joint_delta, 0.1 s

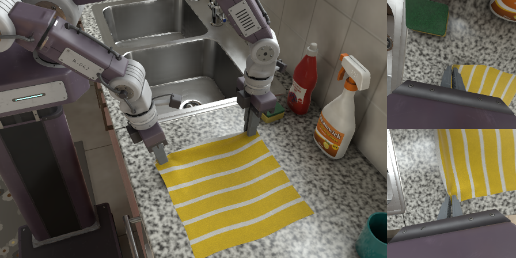R joints -70 77 51 8 40 -30, 228 351 48, -1 23 -97, 100 7 0, 7. L joints 70 63 82 0 34 -156, 211 608 47, 1 1 -100, 100 8 1, 6. Torso joints 849. Camera 834 205 753, -67 25 -70, 34 94 1

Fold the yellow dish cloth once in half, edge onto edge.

R501427538495537505499 L499425523500554502499
